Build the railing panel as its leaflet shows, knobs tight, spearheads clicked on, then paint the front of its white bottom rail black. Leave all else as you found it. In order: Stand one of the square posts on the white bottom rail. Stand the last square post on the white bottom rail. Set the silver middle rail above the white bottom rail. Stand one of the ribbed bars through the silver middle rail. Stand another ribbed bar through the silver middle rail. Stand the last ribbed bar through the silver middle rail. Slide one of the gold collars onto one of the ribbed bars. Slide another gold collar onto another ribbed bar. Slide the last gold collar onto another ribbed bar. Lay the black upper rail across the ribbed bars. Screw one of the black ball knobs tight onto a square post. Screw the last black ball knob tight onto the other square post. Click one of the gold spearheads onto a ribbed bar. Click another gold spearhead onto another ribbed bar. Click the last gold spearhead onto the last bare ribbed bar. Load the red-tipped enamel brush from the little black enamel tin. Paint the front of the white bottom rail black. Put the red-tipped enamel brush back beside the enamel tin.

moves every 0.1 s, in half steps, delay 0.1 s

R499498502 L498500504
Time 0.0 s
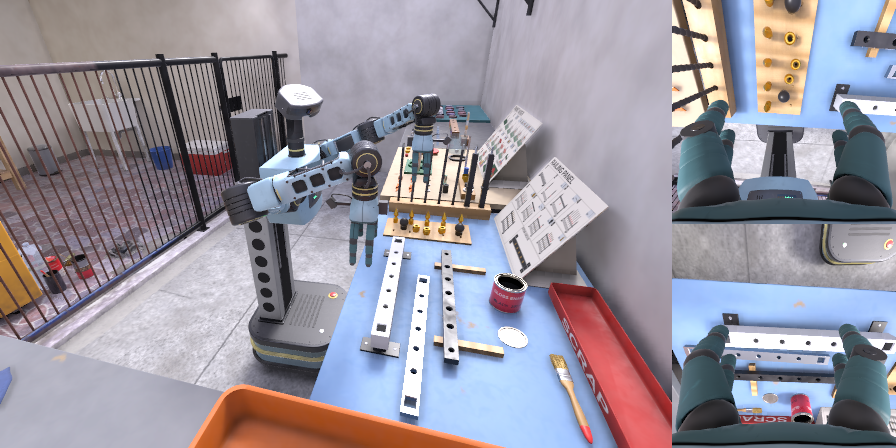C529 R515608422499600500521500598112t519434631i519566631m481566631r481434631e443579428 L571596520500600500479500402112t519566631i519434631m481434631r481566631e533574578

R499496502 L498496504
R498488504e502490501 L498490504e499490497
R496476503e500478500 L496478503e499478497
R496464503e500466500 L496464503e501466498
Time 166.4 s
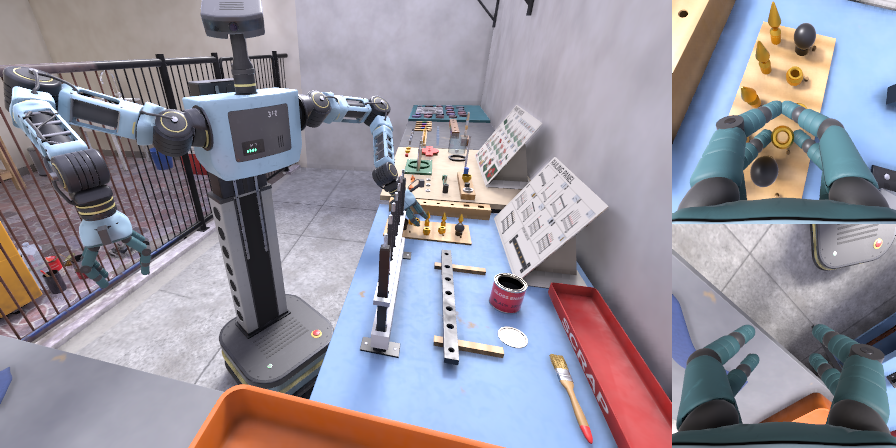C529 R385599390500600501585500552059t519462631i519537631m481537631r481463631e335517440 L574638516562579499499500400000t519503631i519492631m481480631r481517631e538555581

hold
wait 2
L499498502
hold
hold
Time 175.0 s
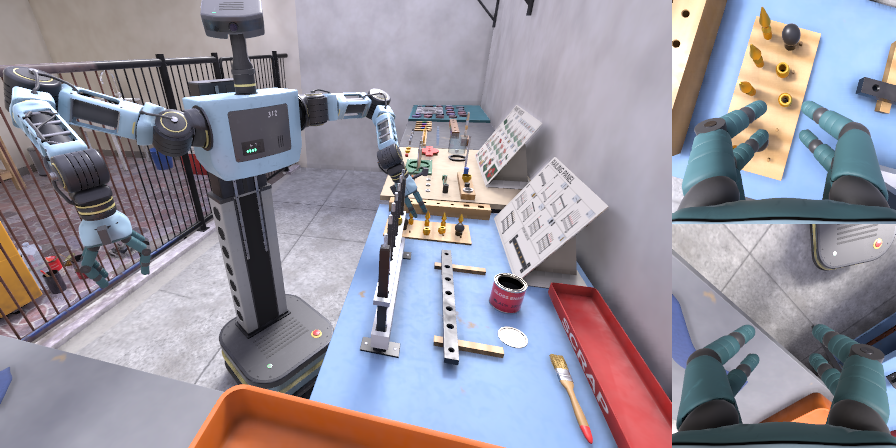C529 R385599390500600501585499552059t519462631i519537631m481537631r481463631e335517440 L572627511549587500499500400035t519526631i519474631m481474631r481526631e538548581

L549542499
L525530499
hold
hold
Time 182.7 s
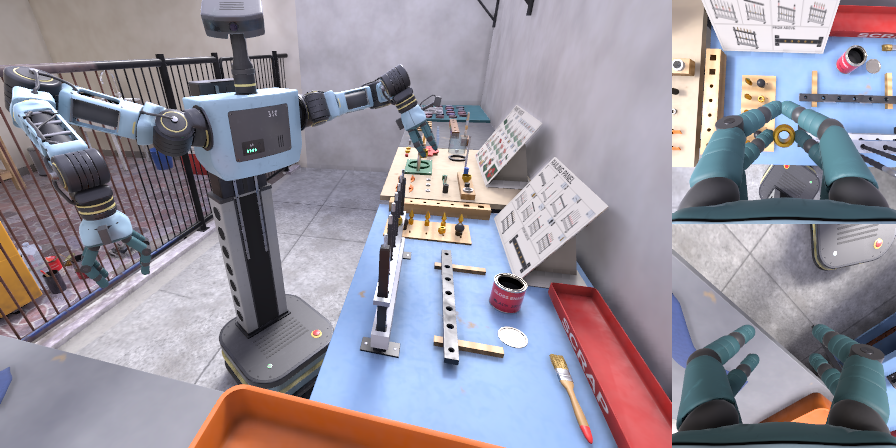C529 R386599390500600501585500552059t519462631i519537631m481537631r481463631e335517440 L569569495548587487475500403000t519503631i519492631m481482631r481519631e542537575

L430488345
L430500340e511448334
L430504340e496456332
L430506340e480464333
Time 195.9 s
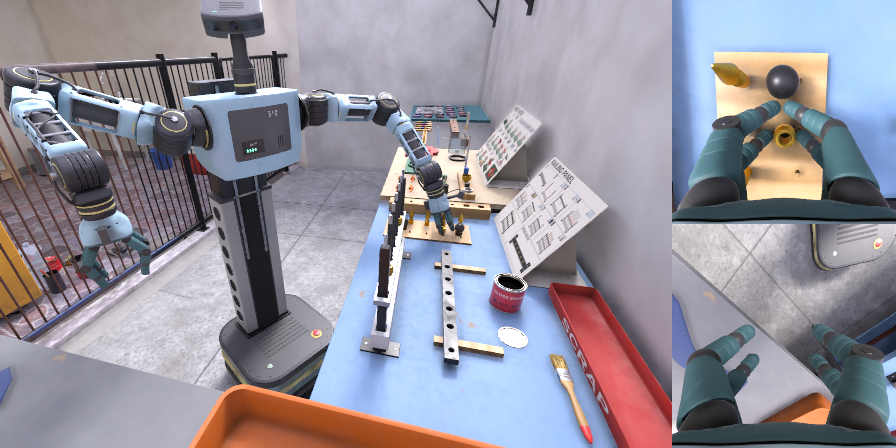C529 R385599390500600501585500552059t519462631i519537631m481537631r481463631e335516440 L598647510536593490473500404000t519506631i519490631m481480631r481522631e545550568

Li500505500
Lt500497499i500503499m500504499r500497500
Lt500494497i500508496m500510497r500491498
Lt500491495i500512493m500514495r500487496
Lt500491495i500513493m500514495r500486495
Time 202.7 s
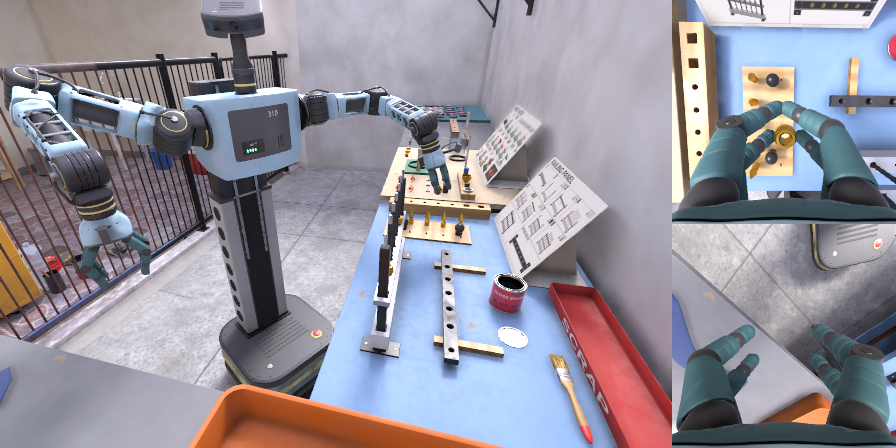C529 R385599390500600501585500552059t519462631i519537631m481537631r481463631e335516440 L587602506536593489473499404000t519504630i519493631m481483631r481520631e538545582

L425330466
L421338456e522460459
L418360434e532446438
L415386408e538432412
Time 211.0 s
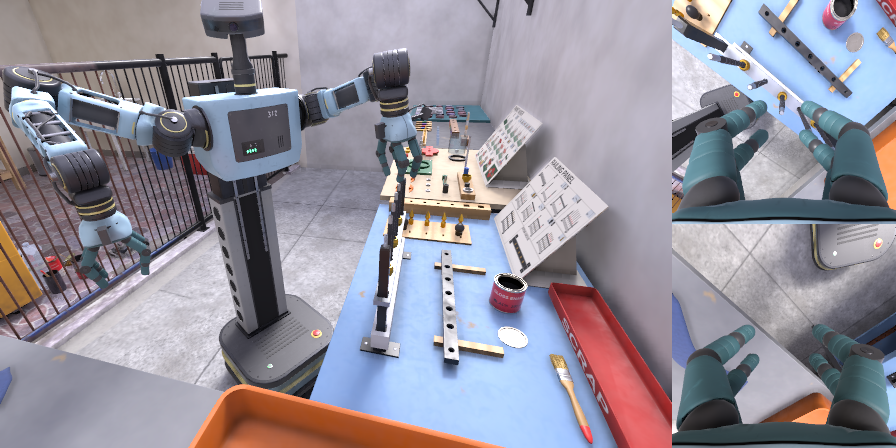C529 R385599390500600501585500552059t519462631i519537631m481537631r481463631e335517441 L537564432513599506543500410034t519525631i519475631m481474631r481526631e533522505

hold
hold
hold
hold
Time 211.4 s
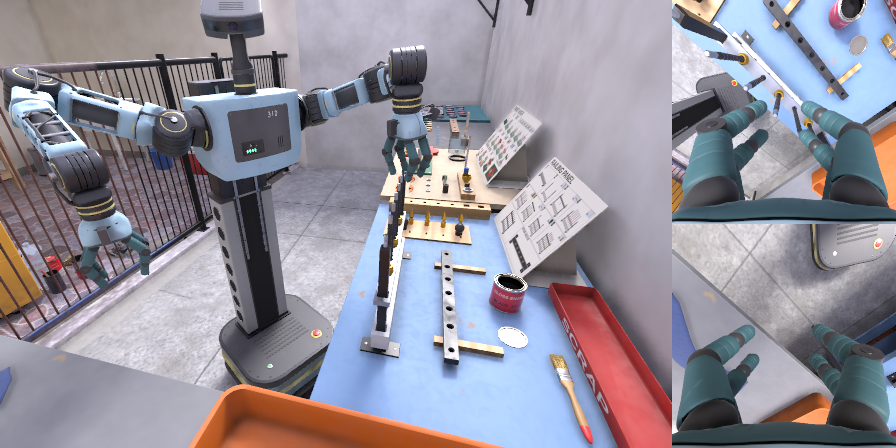C529 R385599390500600501585499552059t519462631i519537631m481537631r481463631e335517441 L540563431508600505549500413034t519525631i519475631m481474631r481526631e533523504

B504502497
B514509489
L504500502 B527517479
B539524470
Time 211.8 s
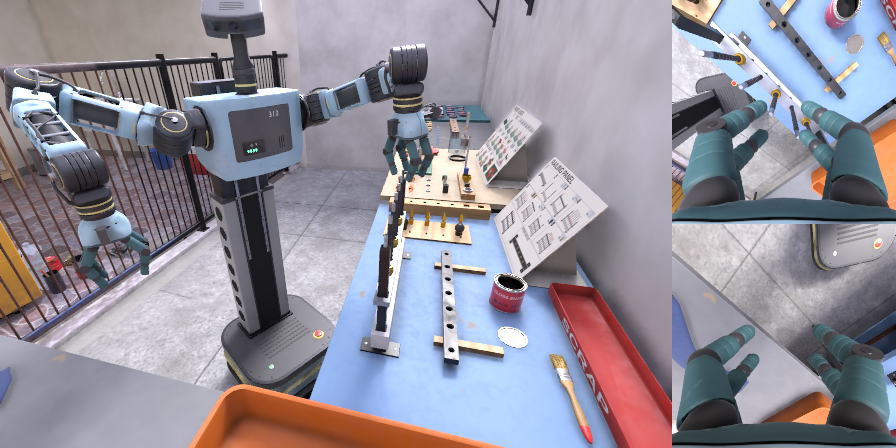C529 R385599390501600501586499551059t519462631i519537631m481537631r481463631e337517441 L540562430508600504548500412034t519525631i519475631m481474631r481526631e535523502

B545527467
B543526468
B535521473
B522513482
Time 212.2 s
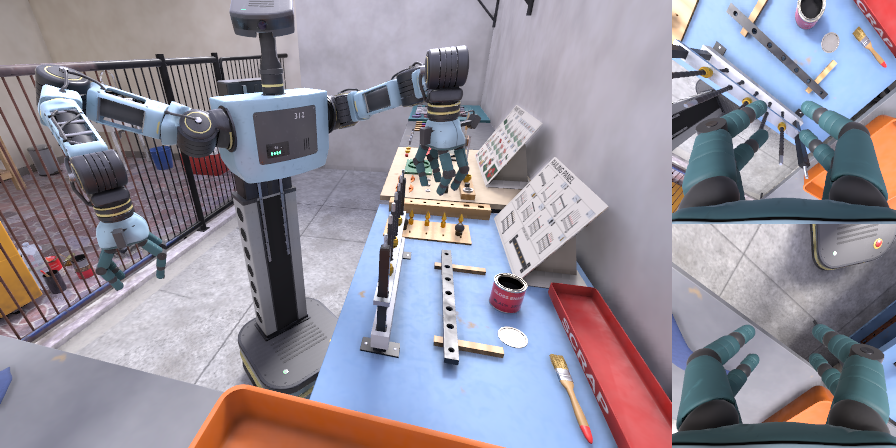C529 R396599387500600501591500542059t519462631i519537631m481537631r481463631e349517443 L555564411508600504539501408034t519525631i519475631m481474631r481526631e552523486

hold
hold
hold
hold
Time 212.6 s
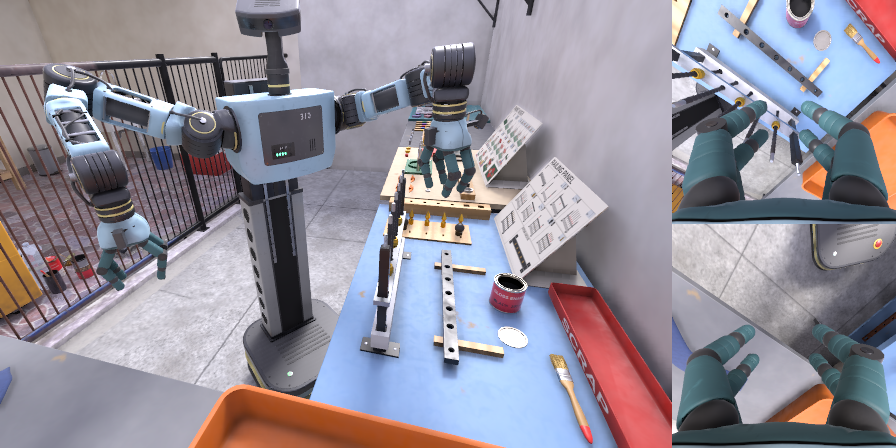C529 R396599388500600501592499540059t519462631i519537631m481537631r481463631e353516445 L554562408509600503537500407034t519525631i519475631m481474631r481526631e558522481

hold
hold
hold
hold
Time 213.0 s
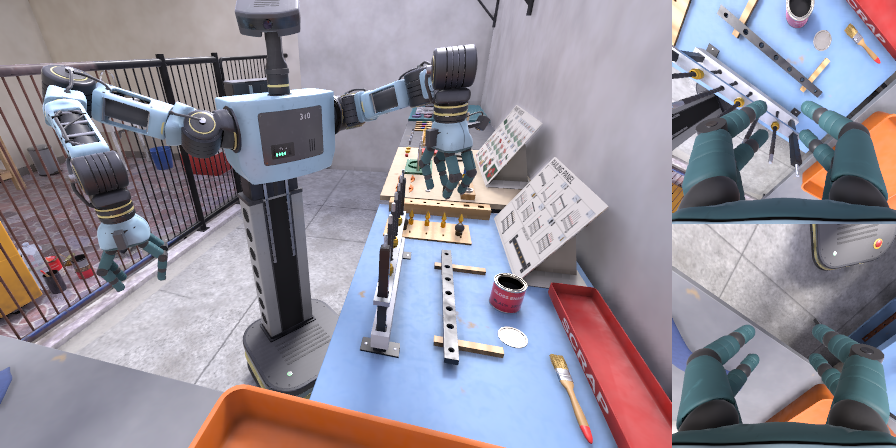C529 R397600387500600501592500540059t519462631i519537631m481537631r481463631e353517444 L555563407508600504537500407034t519525631i519475631m481474631r481526631e557523481

hold
hold
hold
L508500511499488502500t500501500i500499500
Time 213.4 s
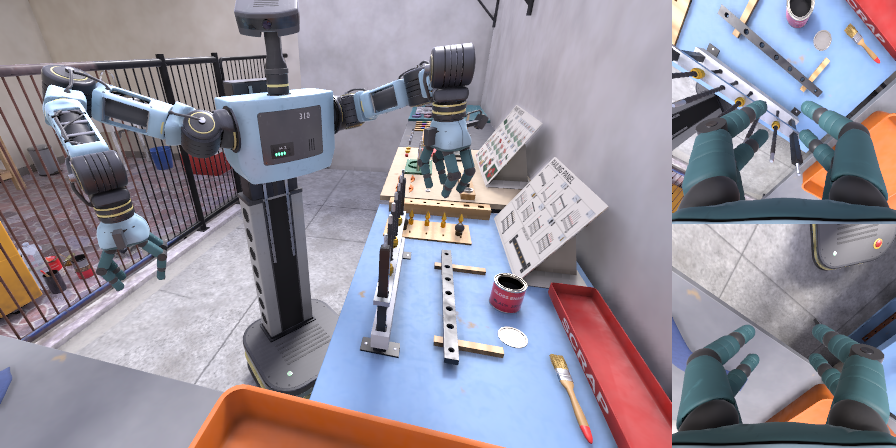C529 R396599387500600501592499540059t519462631i519537631m481537631r481463631e353517444 L555563407508600503537500407034t519525631i519475631m481474631r481526631e557523481

L515498520497474501500t500503500i500497500m500498500r500502500
L525496532496452503500
L536496541496436505500t500503500i500496500m500496500r500504500
L544502548495420506500t500502500m500497500r500503500
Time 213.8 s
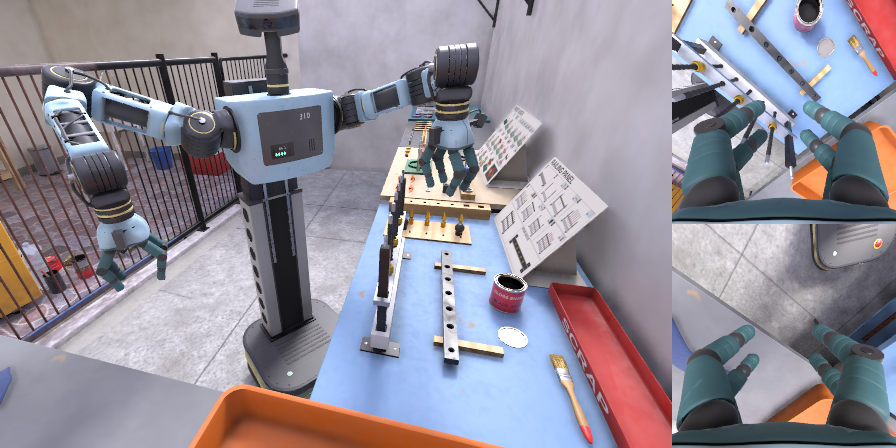C529 R396600387500600501592499540059t519462631i519537631m481537631r481463631e353517444 L557563410507600503551499414039t519528631i519472631m481473631r481527631e559523483

L546508551494412508500t500503500i500496500m500496500r500504500
L543520549494408508500
L540534546494410508500t500503500
L538564540497426507500
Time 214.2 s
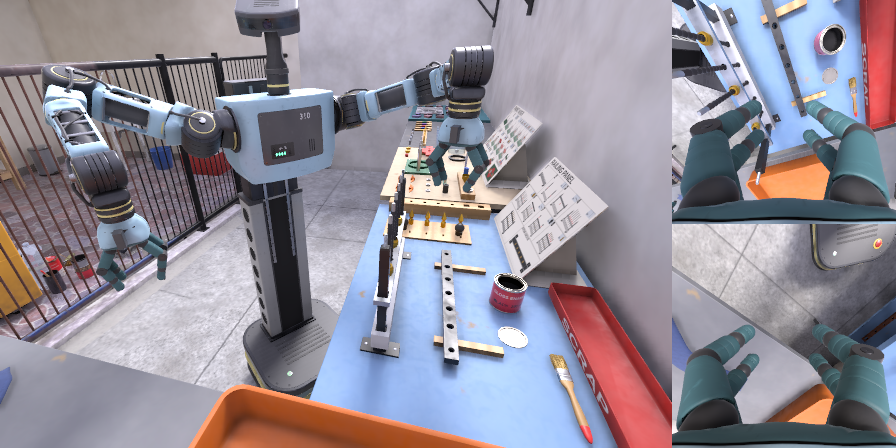C529 R396599387500600501592499540059t519462631i519537631m481537631r481463631e353517444 L564565417502600502584499446046t519531631i519469631m481469631r481531631e566524490

L538596536497448505500t500501500
L534632525498470504500
L527654517
L518668509
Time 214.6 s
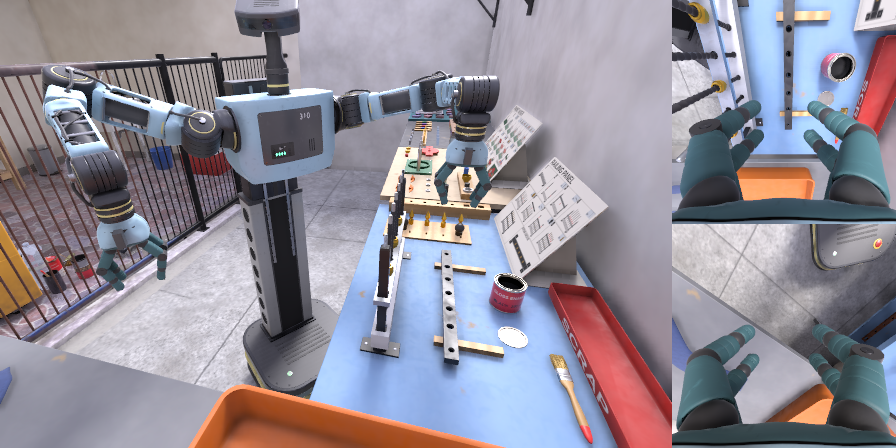C529 R396599387500600501592499540059t519462631i519537631m481537631r481463631e353517444 L569580422499600500596501472047t519532631i519468631m481468631r481531631e572529498

L513674504e508564497
L510672503
L508666502
L506650501
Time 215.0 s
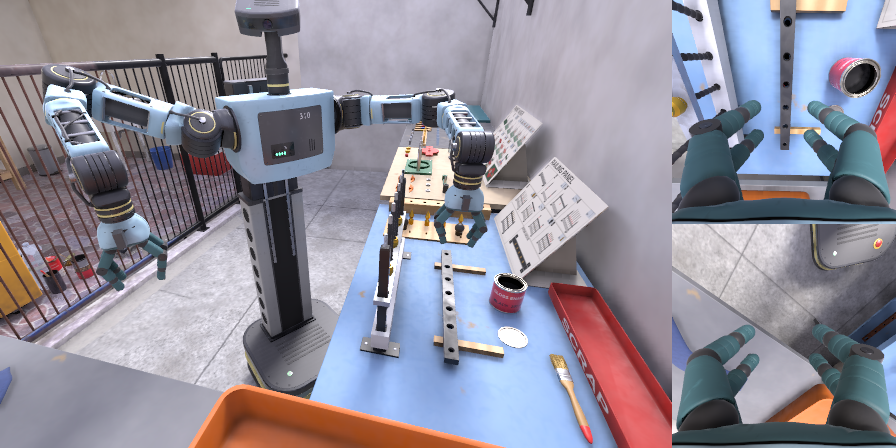C529 R396599387500600501592499540059t519462631i519537631m481537631r481463631e353516444 L572606422499600501596502474048t519532631i519468631m481468631r481531631e573540498

L504630502
L504602502
L501576503
L499546502
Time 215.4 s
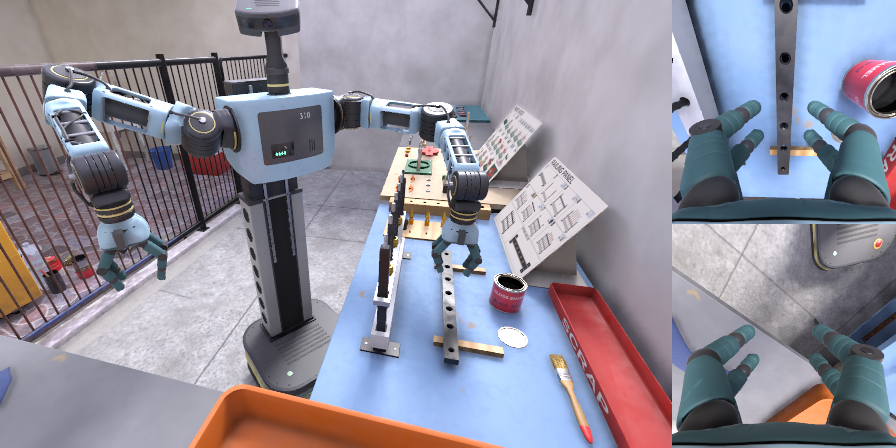C529 R396599387500600501592500540059t519462631i519537631m481537631r481463631e353516444 L572626422498600501596502474048t519532631i519468631m481468631r481531631e572549495

hold
hold
hold
hold
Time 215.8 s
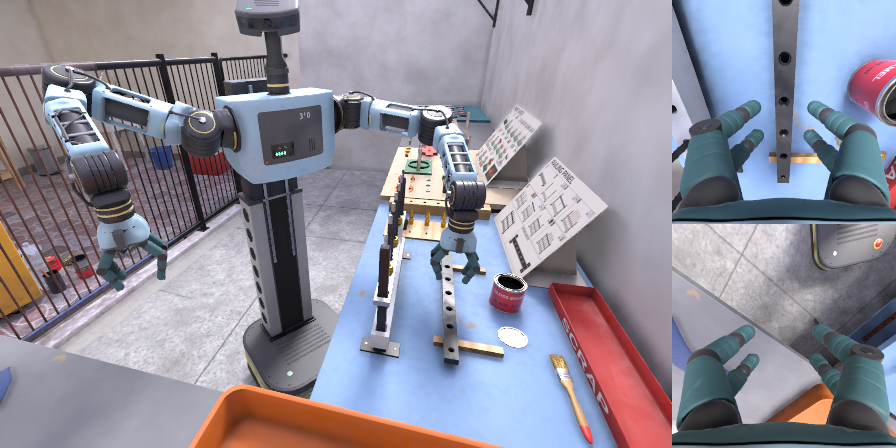C529 R396599387500600501592499540059t519462631i519537631m481537631r481463631e353516444 L572631422499600500596501473048t519532631i519468631m481468631r481531631e572552495

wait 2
L501512503
L501528503
L501550503
L501564503
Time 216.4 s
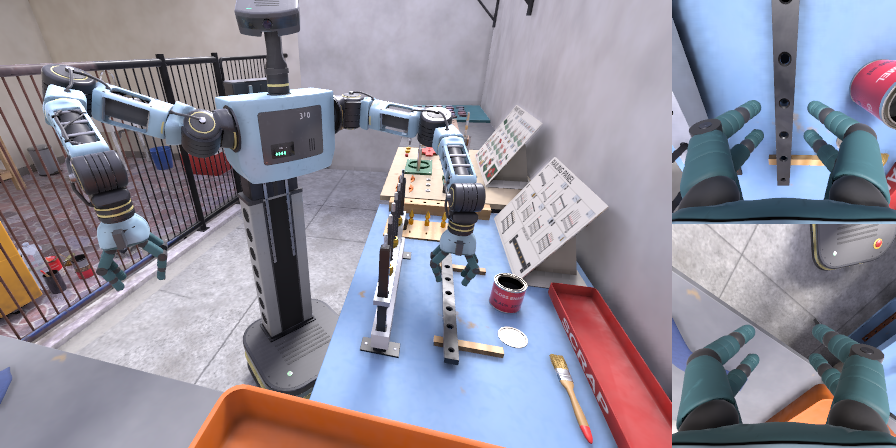C529 R396599387500600501592499540059t519462631i519537631m481537631r481463631e353516444 L572633422499600500596501473048t519532631i519468631m481468631r481531631e571552494

L498568504
L499564502500500500500
L498554504
L499542502
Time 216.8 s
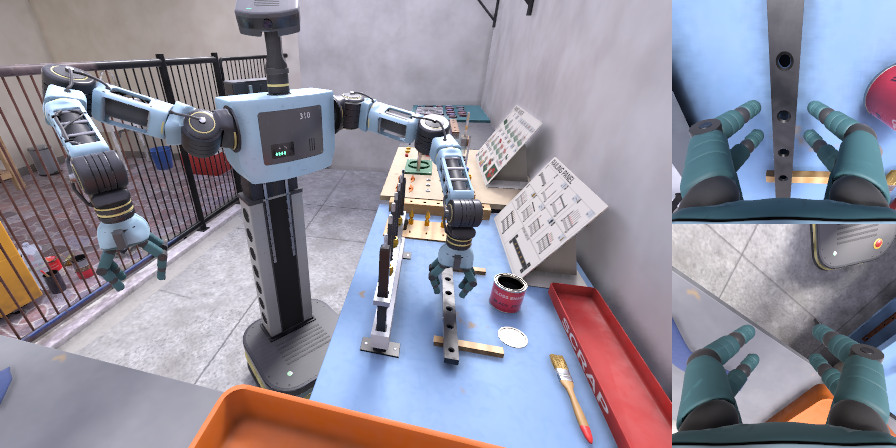C529 R396599387500600501592500540059t519462631i519537631m481537631r481463631e353516444 L572643422498600501596502473048t519532631i519468631m481468631r481531631e569557492

L500528504
hold
hold
hold
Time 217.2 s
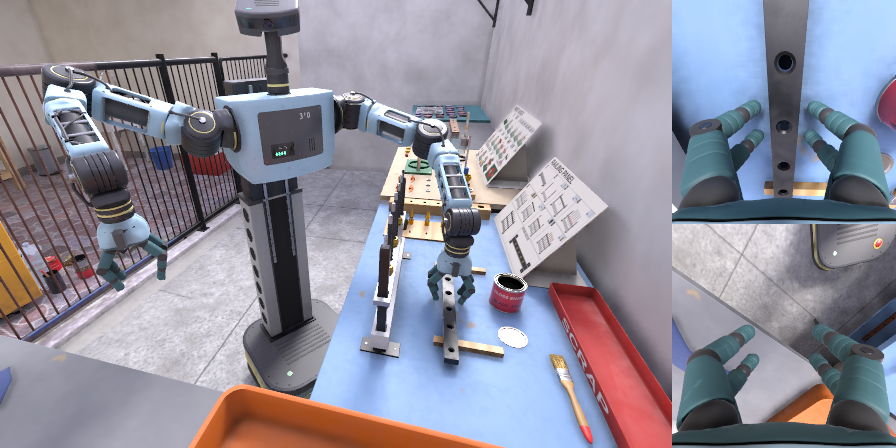C529 R396599387500600501592499540059t519462631i519537631m481537631r481463631e353516444 L572648422498600501596502473048t519532631i519468631m481468631r481531631e568560491

hold
Lt500495500i500505500m500505500r500495500
hold
Lt500495500i500505500r500495500
Lt500495500i500505500m500505500r500495500
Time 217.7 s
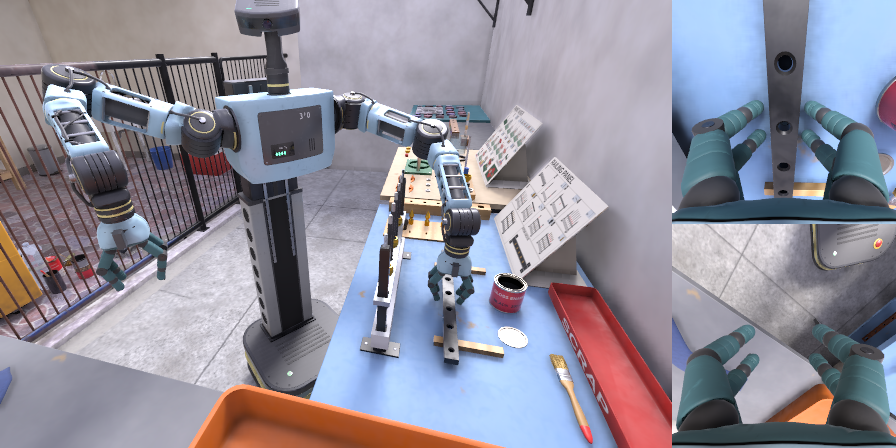C529 R396599387500600501592499540059t519462631i519537631m481537631r481463631e353516444 L572648422499600501596501473040t519528631i519472631m481472631r481528631e568560491

Lt500495500i500506500m500505500r500494500
Lt500495500i500506500m500505500r500494500
Lt500495500i500506500m500505500r500494500
Lt500495500i500506500m500505500r500497500
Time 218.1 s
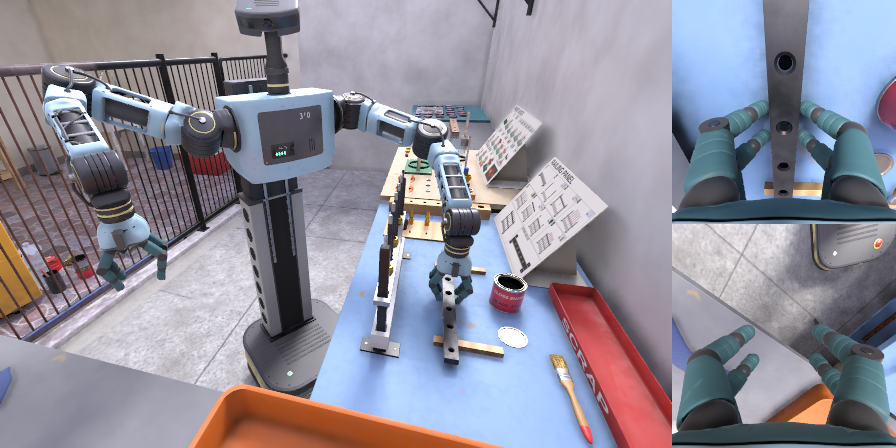C529 R396599387500600501592499540059t519462631i519537631m481537631r481463631e353516444 L572648422499600501596501473028t519523631i519478631m481477631r481522631e568560491

L499488502t500500499i500501500m500502501r500500499
L499472502t500487495i500520492m500518493r500480492
L499456502t500475488i500537479m500535481r500462479
L501446503t500466481i500547466m500545467r500453466
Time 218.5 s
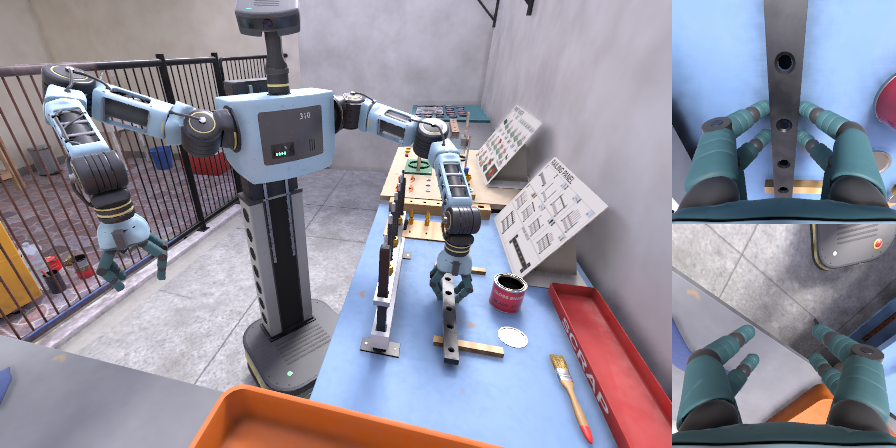C529 R396600387500600501592499540059t519462631i519537631m481537631r481463631e353516444 L572647422499600501596501473026t519521631i519479632m481479631r481521631e568560491

L501450503t500468482m500545468r500454467
L501460503t500469483r500455468
hold
hold
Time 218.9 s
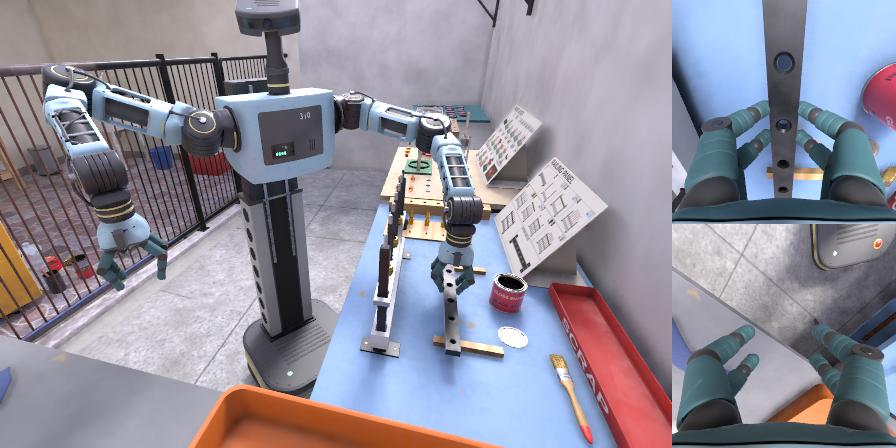C529 R396599387500600501592500540059t519462631i519537631m481537631r481463631e353516444 L572640422499600500596501473023t519519630i519480631m481480631r481519630e570556493

hold
hold
L499480502
L496460503
L494432504
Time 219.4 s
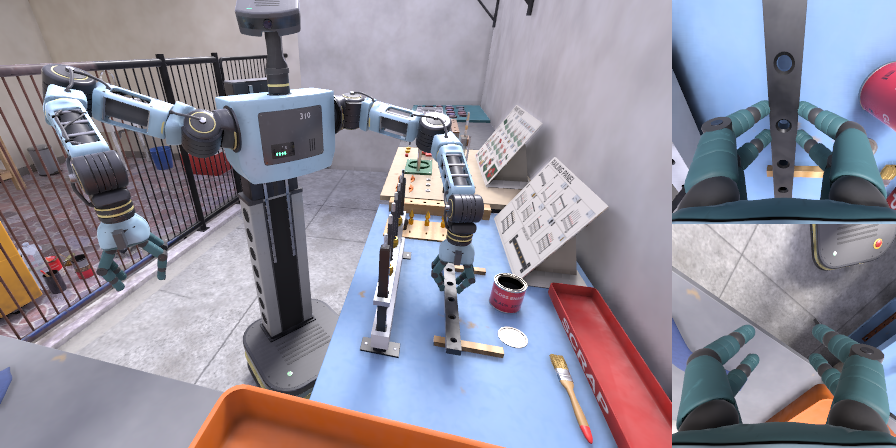C529 R396599387500600501592500540059t519462631i519537631m481537631r481463631e353516444 L572639422499600501596502473023t519519630i519480631m481480631r481519630e570556493

L488410506
L478386509e516442519
L468368511
L461356512
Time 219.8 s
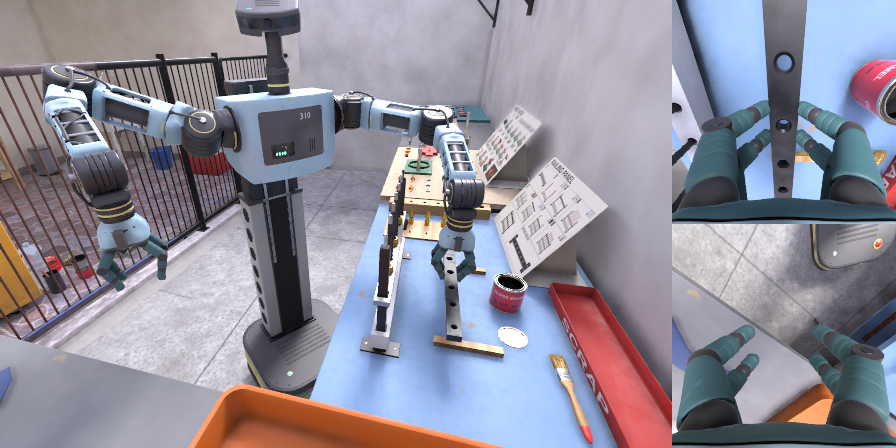C529 R396599387500600501592500540059t519462631i519537631m481537631r481463631e353516444 L571628422499600500596501473023t519519630i519480631m481480631r481519630e572550496

L460352514501500498500
L458350513
L458350513
L457350515
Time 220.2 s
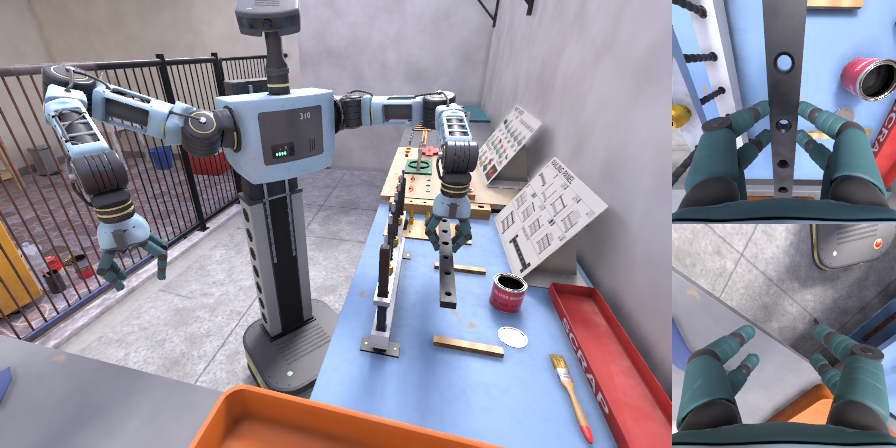C529 R396599387500600501592499540059t519462631i519537631m481537631r481463631e353516444 L565606424500600500596500473023t519519630i519480631m481480631r481519630e574540500

L456352514500500500500
L448358517
L437370521e487444500
L422394525e486450498
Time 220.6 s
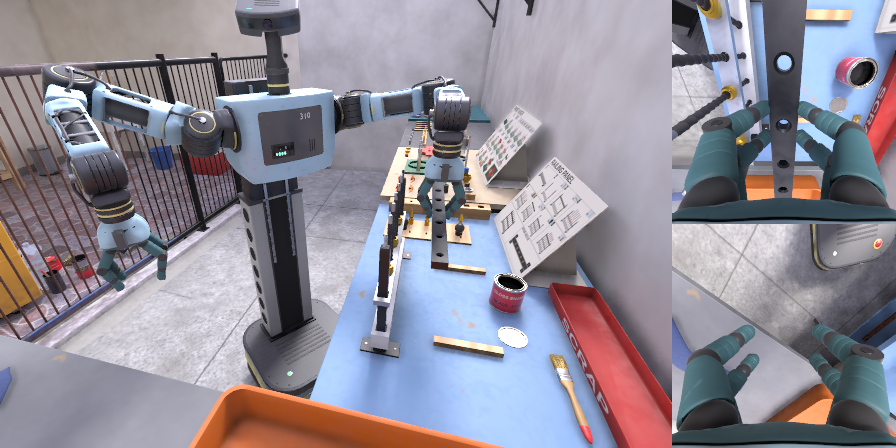C529 R396599387500600501592500540059t519462631i519537631m481537631r481463631e353516444 L558584426500600500596500473023t519519630i519480631m481480631r481519630e574531501

L411422528e487460496
L404454529e488474492
L406478530t500470485i500546466m500545467r500455469e489482490
L422498525e492490489
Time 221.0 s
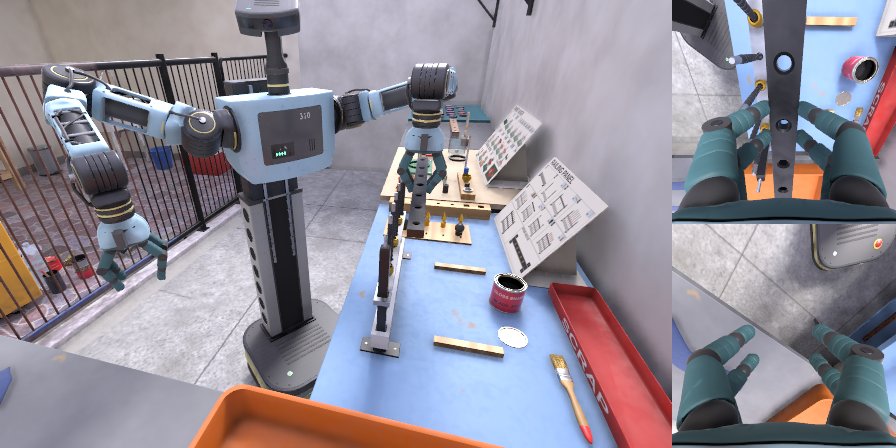C529 R396599387500600501592500540059t519462631i519537631m481537631r481463631e353516444 L546570429500600500596499473023t519519630i519480631m481480631r481519630e572525501

L445510518e495498491
L468510511e498500495
L485506508
hold
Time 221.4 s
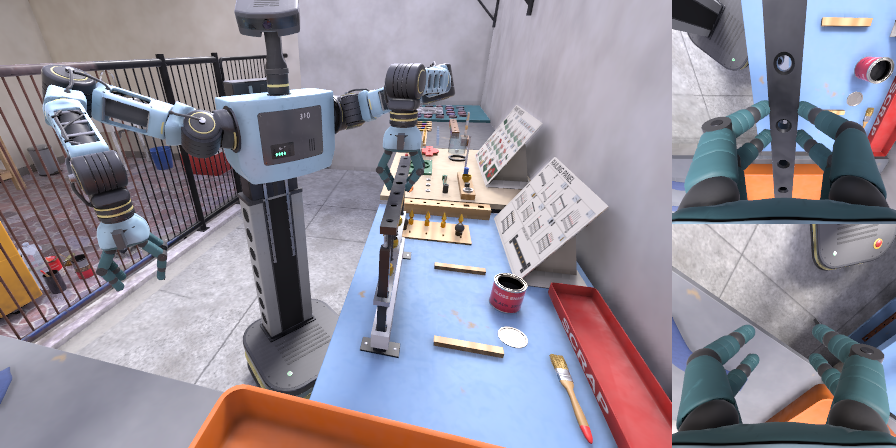C529 R396599387500600501592499540059t519462631i519537631m481537631r481463631e353517444 L536571432501600500596500473023t519519630i519480631m481480631r481519631e571524500

hold
hold
L500504504499500502500
L499512506500500504500
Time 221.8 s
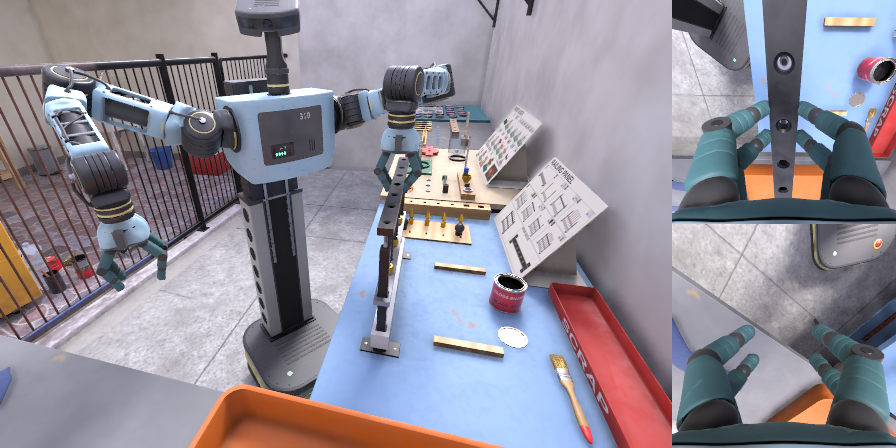C529 R396600387500600501592499540059t519462631i519537631m481537631r481463631e353516444 L535572432500600500596500473023t519519630i519480631m481480631r481519631e571524500

L499518506
L500522504
L500524504499502502500
L499526502
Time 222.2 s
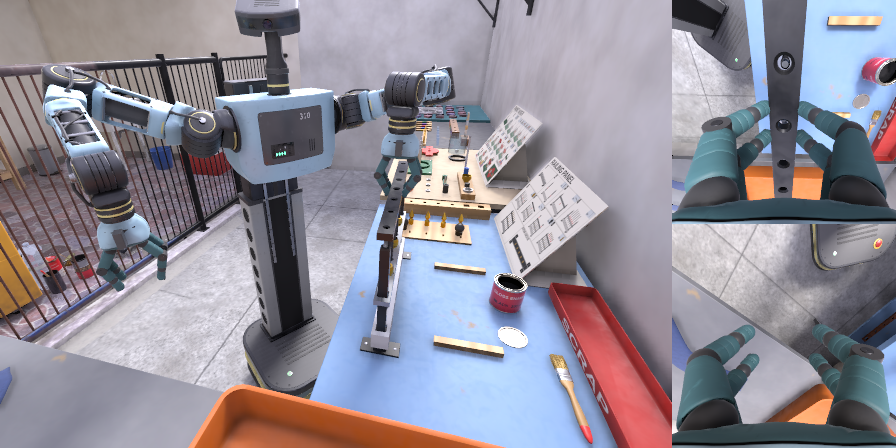C529 R396599387500600501592499540059t519462631i519537631m481537631r481463631e353516444 L535575433498600501596502473023t519519630i519480631m481480631r481519631e572525500

L498530504
L500532504
L500524504
hold
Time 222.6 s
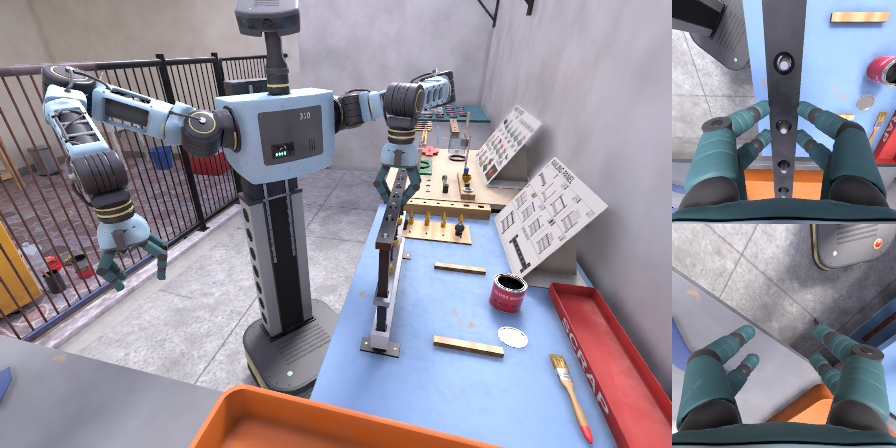C529 R396600387500600501592499540059t519462631i519537631m481537631r481463631e353516444 L535580432498600500596502473023t519519630i519480631m481480631r481519631e572528500

hold
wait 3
L501500503t500484494i500527487m500527487r500474488
Lt500501500i500500501m500499500r500500501
Lt500502500i500498500m500498500r500502500
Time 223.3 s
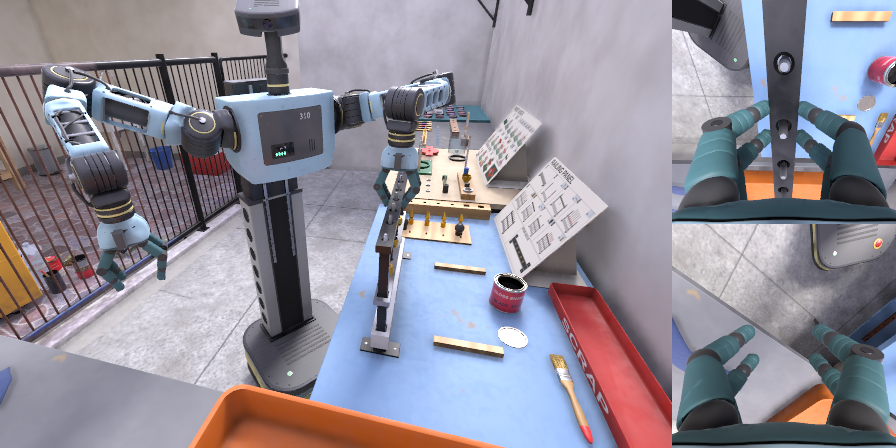C529 R396599387500600501592499540059t519462631i519537631m481537631r481463631e353516444 L535582432498600500596502473024t519520630i519480631m481480631r481520631e572528500

Lt500504500i500496500m500496500r500504500
Lt500508500i500491499m500492500r500508499
Lt500510501i500491499m500491500r500509500
Lt500505501i500494500m500494500r500506500
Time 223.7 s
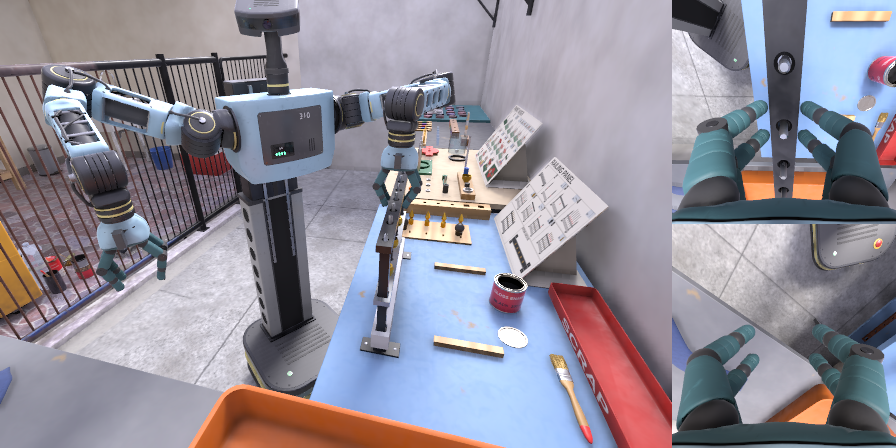C529 R396600387500600501592499540059t519462631i519537631m481537631r481463631e353516444 L535582432498600500596502473037t519526630i519473631m481474631r481526631e573528500

Li500498500
L498492504
L498480504
L501462503t500497499i500505499m500505499r500496499
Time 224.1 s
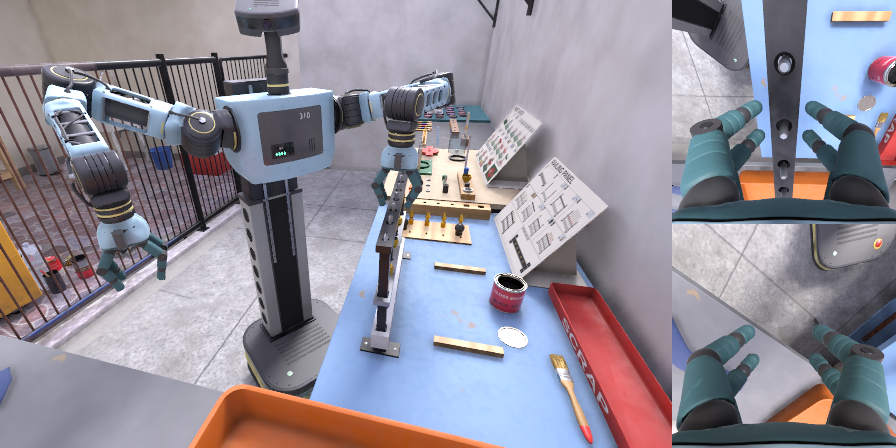C529 R396600387500600501592499540059t519462631i519537631m481537631r481463631e353516444 L535582433498600500596502473044t519530631i519470631m481470631r481530631e572528500

L501444503t500491498i500514497m500514497r500486497
L501432503t500496500i500505500m500505500r500496500
L500426504t500495500i500508499m500508499r500492499
L500434504t500487497i500519494m500519494r500482494
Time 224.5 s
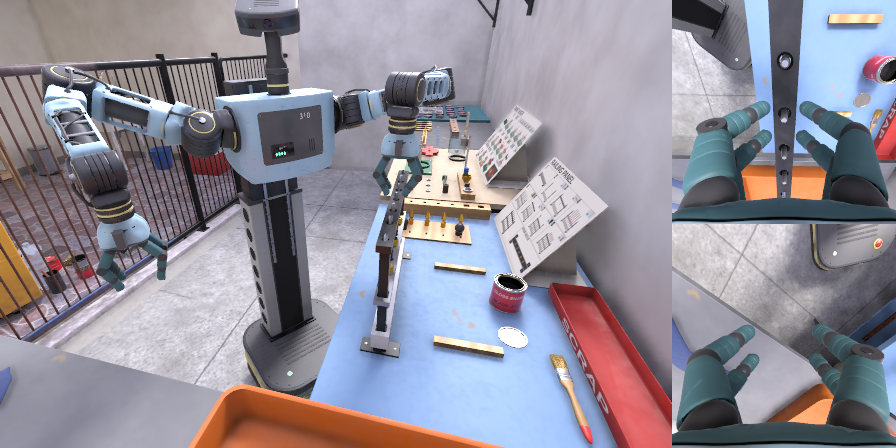C529 R396600387500600501592499540059t519462631i519537631m481537631r481463631e353516444 L535573432498600500596502473030t519524630i519478630m481478630r481522630e572526500

L501444503t500497499i500505499m500505499r500495499
L501462503t500503501i500494502m500494502r500506502
L501478503r500511504
Lt500504502
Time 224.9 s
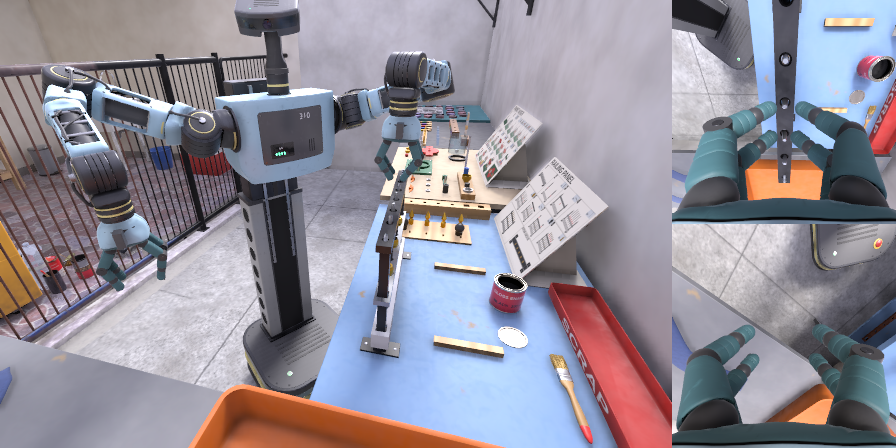C529 R396600387500600501592499540059t519462631i519537631m481537631r481463631e353516444 L535565432498600500596502473022t519521630i519482630m481482630r481518629e571522500

hold
hold
hold
B500496497
B501486490
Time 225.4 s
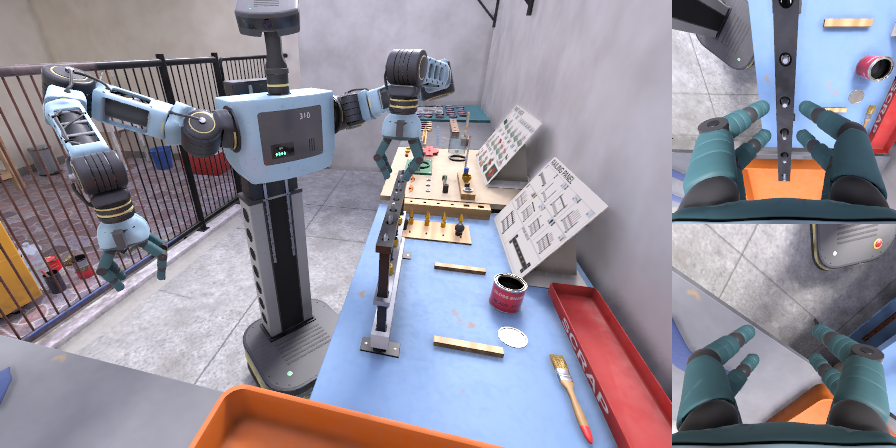C529 R396600387500600501592499540059t519462631i519537631m481537631r481463631e353517444 L535564433498600500596502473030t519523631i519477631m481477631r481523631e570522500

L497498501 B502476482
B503474481
B502482487
hold
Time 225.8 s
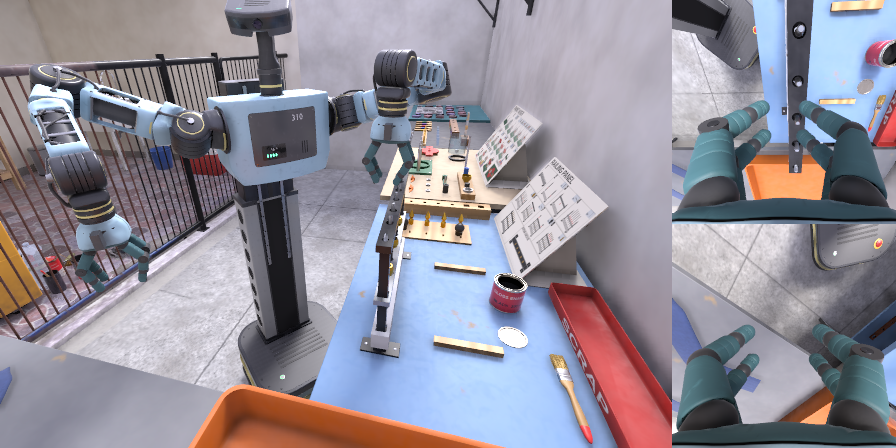C529 R385599385500600501593500536059t519462631i519537631m481537631r481463631e345517443 L526564424498600500595502469030t519523631i519477631m481477631r481523631e564522490

hold
hold
hold
hold
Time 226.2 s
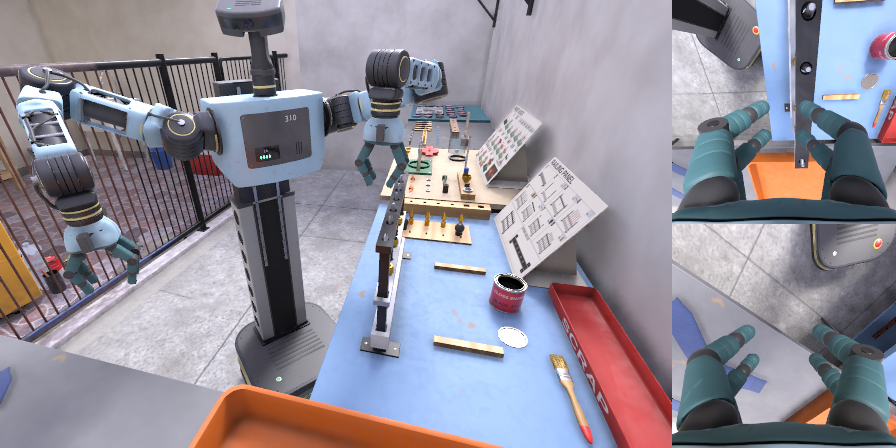C529 R384599385500600500593500536059t519462631i519537631m481537631r481463631e343516443 L525564423497600500595502468030t519523631i519477631m481477631r481523631e563522489

hold
hold
hold
hold
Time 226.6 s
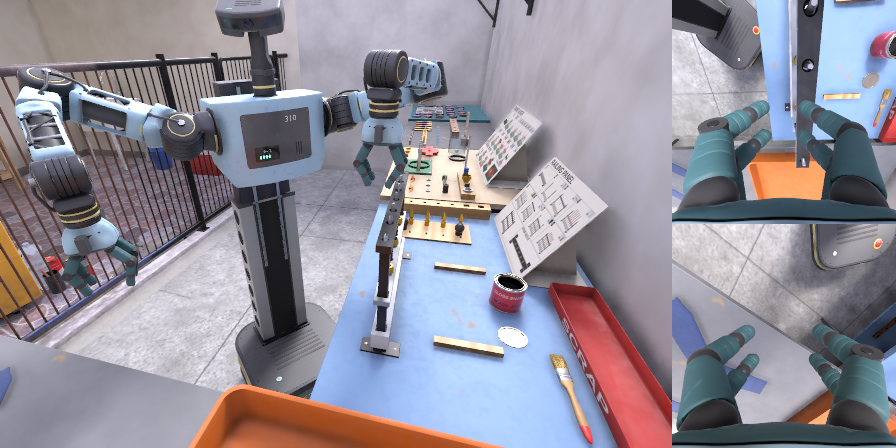C529 R382600384500600501593499536059t519462631i519537631m481537631r481463631e343517443 L523564422498600500595502468030t519523631i519477631m481477631r481523631e562522488

hold
hold
L501500503
L514504513
